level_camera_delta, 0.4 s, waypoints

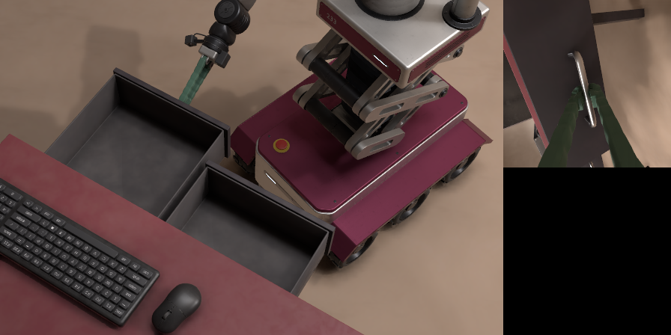R -146 1625 1150, -48 42 -77, 22 91 36, 5. Camera 2198, 2 86 51, 100 -2 0

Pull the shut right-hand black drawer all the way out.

R508500508500499499495
